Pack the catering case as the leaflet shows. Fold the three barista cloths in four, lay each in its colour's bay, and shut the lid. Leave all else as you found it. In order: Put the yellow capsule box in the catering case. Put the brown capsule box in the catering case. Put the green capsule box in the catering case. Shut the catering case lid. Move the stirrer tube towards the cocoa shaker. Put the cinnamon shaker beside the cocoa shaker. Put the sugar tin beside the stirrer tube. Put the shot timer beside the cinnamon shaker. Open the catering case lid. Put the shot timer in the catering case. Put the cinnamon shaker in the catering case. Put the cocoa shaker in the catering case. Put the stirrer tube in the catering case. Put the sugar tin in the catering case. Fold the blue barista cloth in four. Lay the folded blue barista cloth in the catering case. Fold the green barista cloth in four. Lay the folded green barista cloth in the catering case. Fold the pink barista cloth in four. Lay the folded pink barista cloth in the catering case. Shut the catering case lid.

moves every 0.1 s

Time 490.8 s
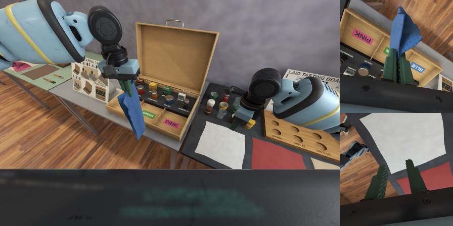C548 R568605322500600500562500578033e625566275 L458573337500600501401500510003e390524300 E500549

B520538477
B520538477
B520538478
B519537478
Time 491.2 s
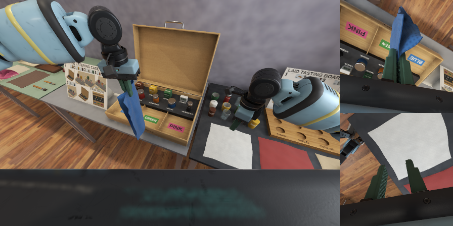C548 R568605322500600500562500578033e627566275 L458573337500600501401500510003e392524298 E500549

B518535479
B518534479
B518534480
B517533481
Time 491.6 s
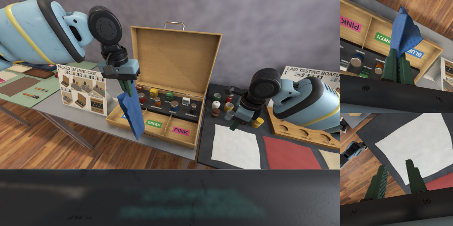C548 R568605322500600500562500578033e625566275 L458573337500600501401500510003e390524299 E500549

B516532481
B515531482
B515529483
B515527483
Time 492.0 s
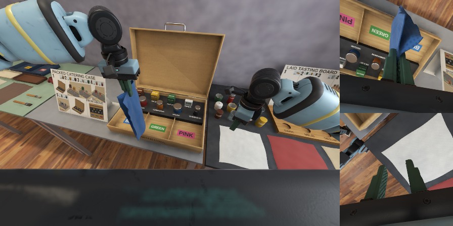C548 R568605322501600500562500578033e627566275 L458573337500600501401500510003e392524298 E500549

B514526484
B513525485
B512524486
B511522487
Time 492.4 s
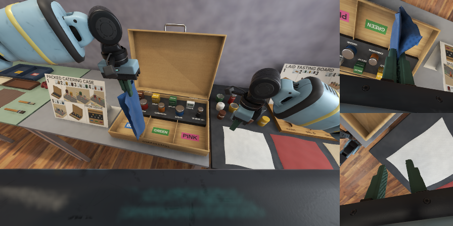C548 R568605322500600500562500578033e627566275 L458573337500600501401500510003e392524298 E500549

B510521488
B509519489
B509517490
B508515491
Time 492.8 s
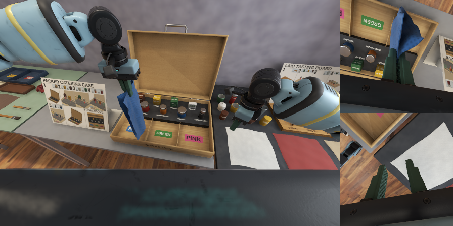C548 R568605322501600500562500578033e627566275 L458573337500600501401500510003e392524298 E500549

B507514491
B506512493
B505510494
B504508495
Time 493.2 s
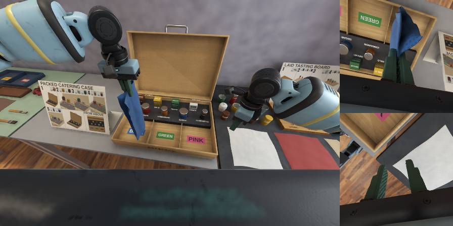C548 R568605322501600500562500578033e627566275 L458573337500600501401500510003e392524298 E500549

B503506496
B502505497
hold
hold
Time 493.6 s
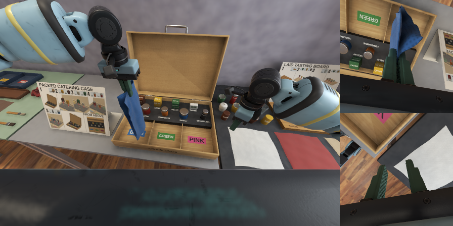C548 R568605322501600500562500578033e627566275 L458573337500600501401500510003e392524297 E500549

hold
L501500500
hold
hold
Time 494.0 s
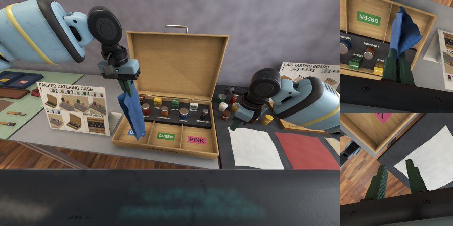C548 R568605322500600500562500578033e627566275 L458573337500600501401500510003e392524298 E500549

hold
hold
hold
hold
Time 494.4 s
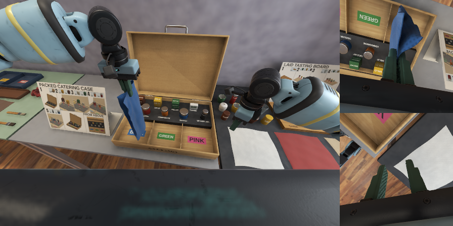C548 R568605322500600500562500578033e627566275 L458573337500600501401500510003e392524298 E500549

hold
hold
hold
L501507503
L503514505500501500500
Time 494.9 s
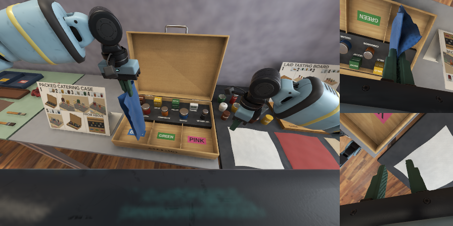C548 R568605322501600500562500578033e627566275 L458574338500600501401500510003e392525298 E500549

L504518506
L504517506500501500500
L503516506500501500500
L503515506500501500500
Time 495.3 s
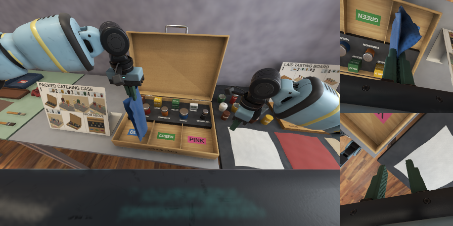C548 R568605322501600500562500578033e627566275 L460582340500600500401500512003e394529300 E500549

L504515506500501500500
L503516506500502500500
L502516505
L500516505e502505502
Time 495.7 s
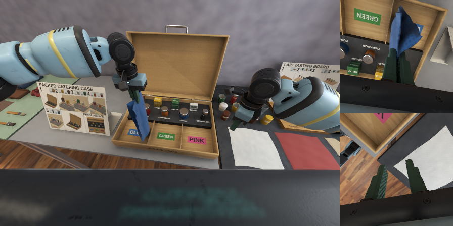C548 R568605322501600500562500578033e627566275 L461589343500600500401500514003e396533302 E500549

L498515504500500499500e499505500
L497514503499500497500e496507499
L495515502499500497500
L493516501500500497500
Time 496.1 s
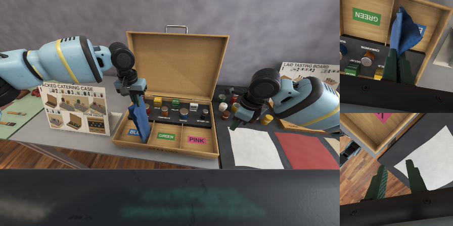C548 R568605322500600500562500578033e627566275 L460596344503600499401503514003e394536302 E500549

L491513501
L490512501500501498500
L489512501
L488512501500500499500
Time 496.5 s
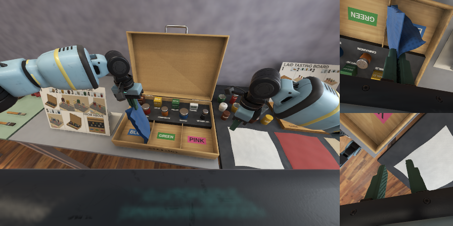C548 R568605322500600500562500578033e627566275 L455601345506600499401506514003e390539300 E500549

L488512501500500499500
L488513501
L488512501500500499500
L488512501
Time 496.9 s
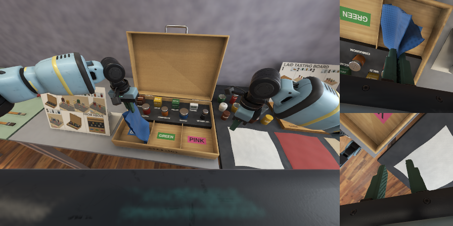C548 R568605322500600500562500578033e627566275 L450607345507600499401507514003e387542298 E500549

L488513502499500499500
L488513502499500499500
L488513502500500498500
L488513502
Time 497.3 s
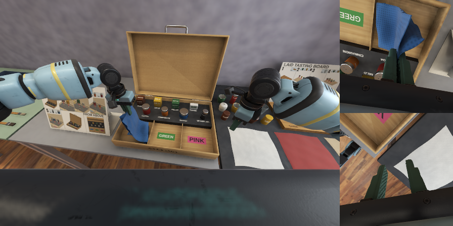C548 R568605322500600500562500578033e627566275 L445613346509600498401509514003e384546296 E500549

L487512503
L487512502500500501500e496501497
L487511502
L487511502500500502500
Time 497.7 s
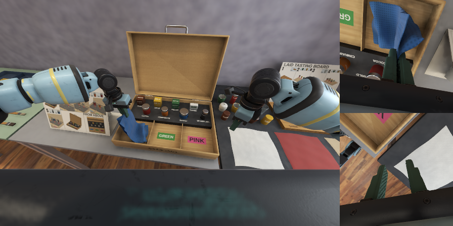C548 R568605322500600500562500578033e627566275 L440618347509600498401509514003e382547294 E500549

L486511502500500503500
L486511502501500503500
L486511502501500502500
L486512502500500502500
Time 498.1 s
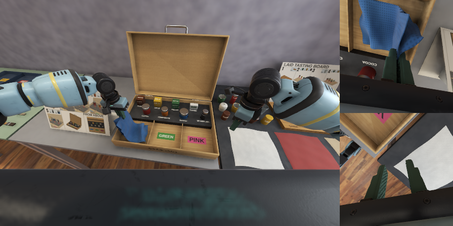C548 R568605322500600500562500578033e627566275 L433623348505600499401505514003e380549293 E500549

L486511502500500502500
L486511501501500502500
L486511501501500503500
L487511502
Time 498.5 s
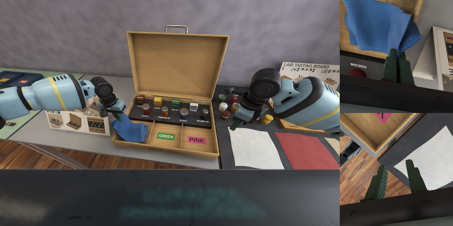C548 R568605322500600500562500578033e627566275 L428627348502600500401502514003e379551292 E500549

L493507502500500501500
L498502500
hold
L500499500
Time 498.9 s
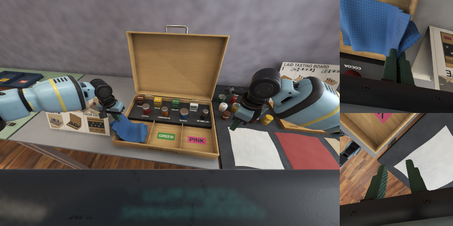C548 R568605322500600500562500578033e627566275 L425630349500600500401501514003e379552291 E500549

hold
hold
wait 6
L496499500500500504500
L493498501501500508500
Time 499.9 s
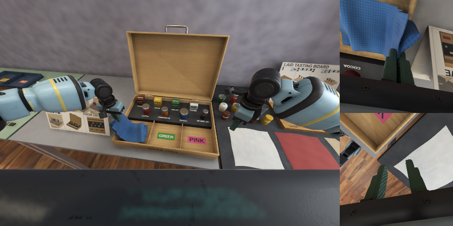C548 R568605322501600500562500578033e627566275 L425630349500600500401500514003e379551292 E500549

L492497502502501510500
L491498501501501510500
L491498501501500509500e505493505
L491497501501500509500
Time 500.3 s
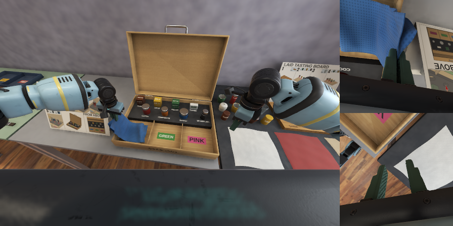C548 R568605322501600500562500578033e627566275 L420628350484599502402484514003e381549293 E500549

L492497501501500510500
L492497501502500510500
L492497501502500509500
L492497500501500509500
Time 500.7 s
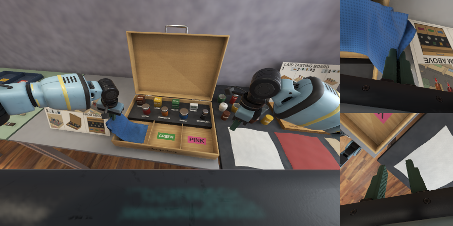C548 R568605322500600500562500578033e627566275 L417627350470595504406470514003e383547295 E500549

L495499500
L498500500500500502500
hold
hold
hold
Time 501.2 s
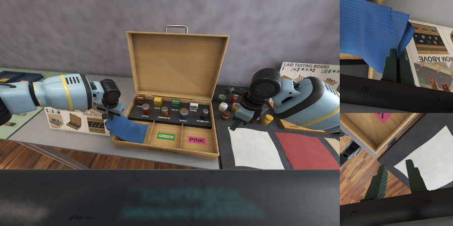C548 R568605322501600500562500578033e627566275 L415627350466594505407465514003e384547296 E500549

L507500499
L514500498
L517500498
L517500498
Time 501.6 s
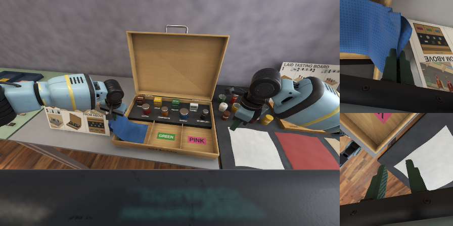C548 R568605322501600500562500578033e627566275 L420627349466594505407465514003e386547298 E500549

L516500498
L516500498
L516500498
L516501498
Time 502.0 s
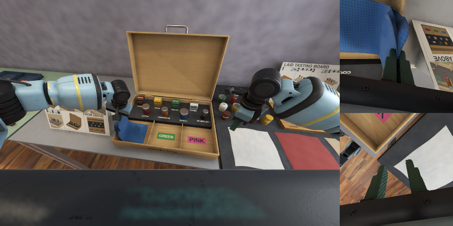C548 R568605322501600500562500578033e627566275 L428627348466594505407465514003e390548300 E500549

L515501499501500500500e509498505
L514502499
L513504499501500502500
L513507498502501503500
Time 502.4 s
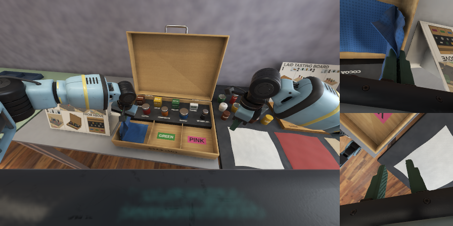C548 R568605322501600500562500578033e627566275 L434628348465593506408464513003e395548303 E500549

L513507498503501504500
L513507498502501504500
L513508498502501504500
L513508498503501504500
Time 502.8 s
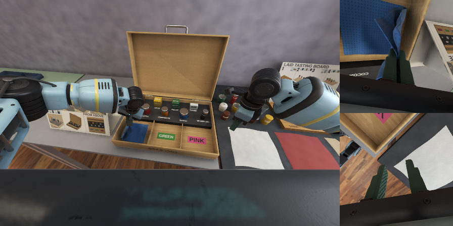C548 R568605322501600500562500578033e627566275 L439631347460591509410459513003e401550306 E500549

L513508498503501504500
L512508498502501504500
L512508499502501504500
L512508499502501504500
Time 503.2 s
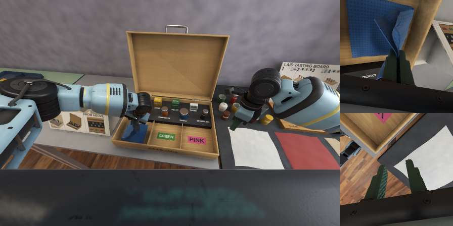C548 R568605322501600500562500578033e627566275 L444634346455588513413453513003e408553308 E500549

L512508500502500504500
L511509500501500504500
L510511499501500505500
L509512498501500505500
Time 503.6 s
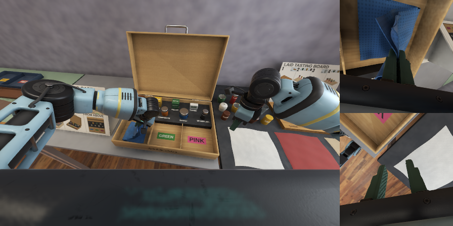C548 R568605322501600500562500578033e627566275 L449638346450585515416448512003e416557310 E500549

L510511498501500505500
L510510499501500504500
L509511499501500504500
L507512499500500504500
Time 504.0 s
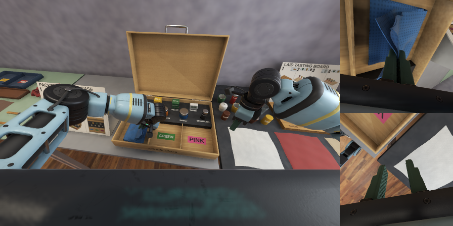C548 R568605322501600500562500578033e627566275 L454644345443581516420441511003e423561311 E500549

L504514499e513507500
L502515500
L501516499
L500515498
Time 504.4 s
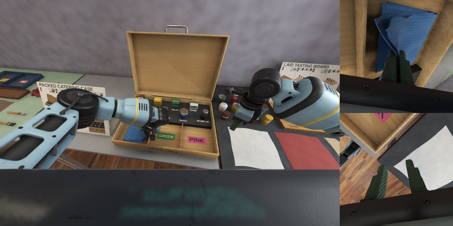C548 R568605322501600500562500578033e627566275 L455650345441579516421440511003e428565310 E500549

L500508499
hold
hold
L499502500
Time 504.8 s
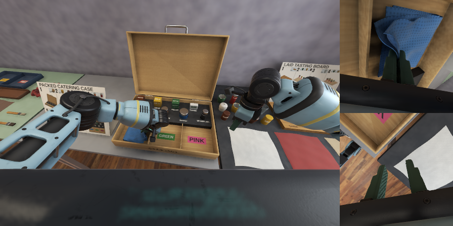C548 R568605322500600500562500578033e627566275 L455653345442580516421440511003e428566310 E500549

L497503500
L496503500
L497502501
hold
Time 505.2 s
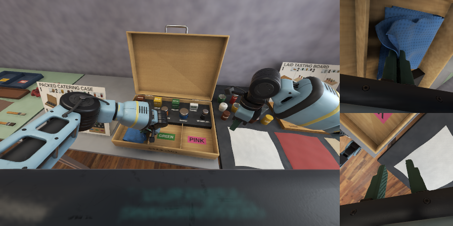C548 R568605322501600500562500578033e627566275 L454654345442580516421440511003e428567310 E500549

hold
hold
L500500500500500500514
L500500500500500500511
hold
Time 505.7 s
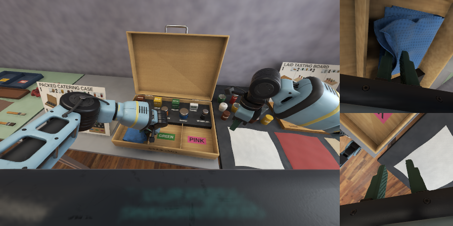C548 R568605322501600500562500578033e627566275 L454654345442580516421440511014e428567310 E500549

hold
hold
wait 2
L503496499
L507492498
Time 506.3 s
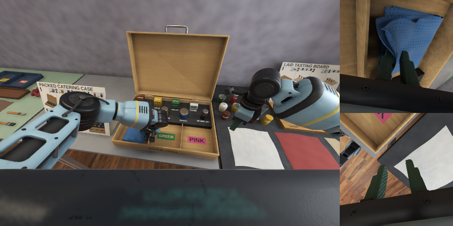C548 R568605322501600500562500578033e627566275 L455653345442580516421440511014e428567310 E500549

L508490498
L508491498
L508491498
L508490499500500500504
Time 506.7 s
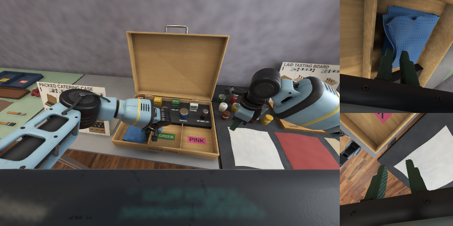C548 R568605322501600500562500578033e627566275 L458649344442580516421440511014e429565311 E500549

L507490499
L505489499500500500497
L504489499
L504488500
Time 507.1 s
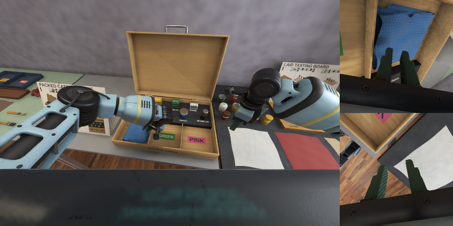C548 R568605322501600500562500578033e627566275 L461644343442580516421440511015e430562311 E500549

L503488500
L502487499
L502488498
L503488499
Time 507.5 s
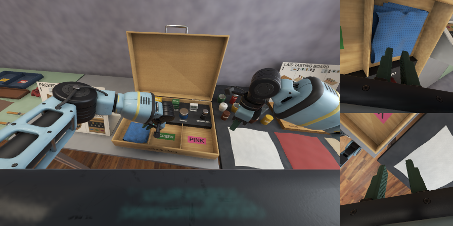C548 R568605322500600500562500578033e627566275 L462638343442580516421440511015e429559312 E500549

L503488499500500500504
L502489499
L501494499500500500497
hold
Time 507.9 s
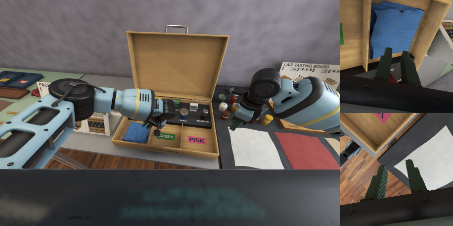C548 R568605322500600500562500578033e627566275 L463634343442580517421440511016e429557312 E500549

hold
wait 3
R501501498500504500504 L499482499500500500505e498486501
R501502496500508500500 L498466499500499500507
R502502496500510500500 L496465497501497498500
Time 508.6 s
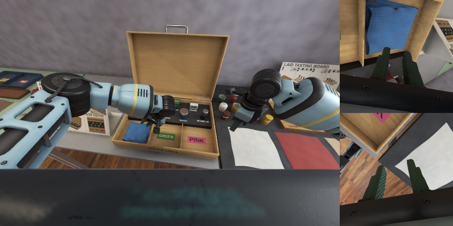C548 R568605321500600500567500575037e627566275 L462627343442580517421440511023e427551312 E500549

R502503496500510500500 L493476493501494496500
R501502496500510500500 L491481492501490494500
R501502496500510500500 L490486491502487493503
R502503496500510500500 L489490489502486492500
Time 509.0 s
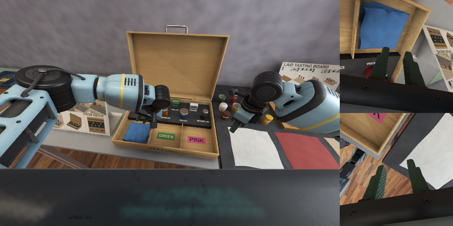C548 R569606320500600500577500563037e628566273 L459618339447584511415447498026e418547311 E500549

R502502496500510500500 L488492488502487492500
R502502495500510500500 L487493489502487492500
R501502495500509500505 L487493489502487492503
R501502496500509500500 L487494489502487492500
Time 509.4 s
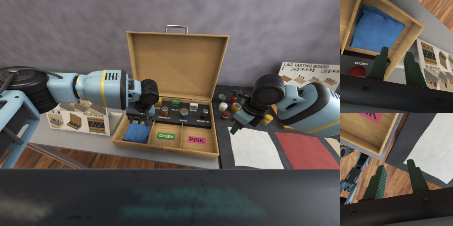C548 R570607318500600500585500553037e629567271 L454615335455589505412457482029e406546308 E500549

R502502496500510500500 L488494489502487492500
R502502496500510500500 L488494489502486492500
R502502496500510500500 L488493490502486492503e475496488
R501502496500510500500 L487493489502487492500e475495487
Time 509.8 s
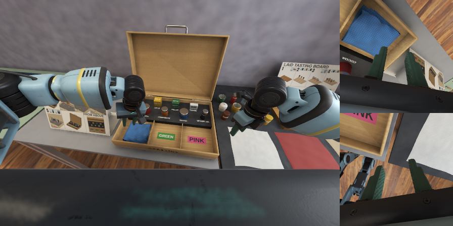C548 R570608316500600500593500537042e630567269 L448612329468595500413470460032e395545303 E500549

R501502496500509500500 L487493489502487492500
R501502497500509500500 L488493490502487492500
R501502497500510500500 L489493490502487492504
R502502496500510500500 L489493490502487492500
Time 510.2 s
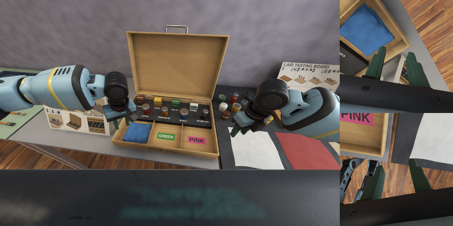C548 R571609314500600500597500525042e631567268 L443609325478598498419481444036e383544295 E500549

R502502495500510500504 L488493489502487492500
R502502495500510500500 L488493489502487492500
R501502496500509500500 L488493490502487492503
R502502496500509500500 L487493490502487492500
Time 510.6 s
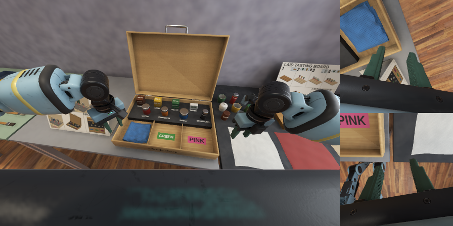C548 R571610312500600500599500510046e632567266 L438606320491600498430493429039e373545286 E500549

R502503496500509500500 L488493491501488493500
R501502498500506500500 L493496495501493496500
L498499499
R500500501500500500503
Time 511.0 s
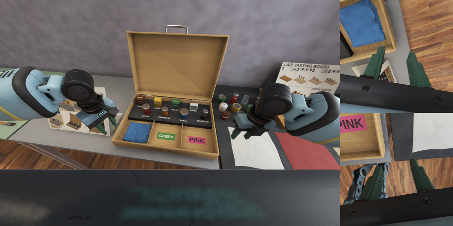C548 R572611311500600500600500500046e633567265 L434603317500600500441500419039e367545279 E500549

L500500500499500500500
R500500500500500500495
hold
hold
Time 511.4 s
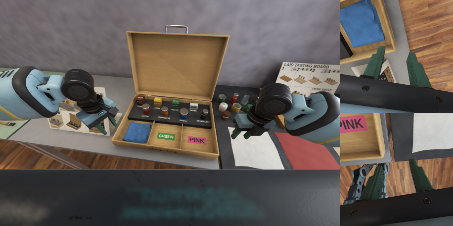C548 R572611311500600500600500500044e633567265 L434603317500600499441499419039e367545279 E500549

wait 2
B500498500
B499496500
B499495501
R501500499 B499493501
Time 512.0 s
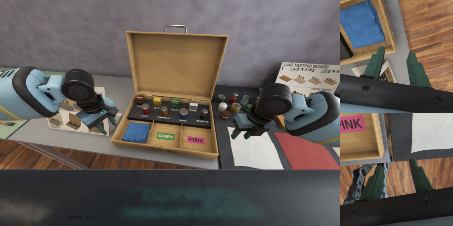C548 R572611311500600500600500500044e633567265 L434603317500600499441499419039e368545279 E500549

B499491501
B498490501
B498488502
B498486502
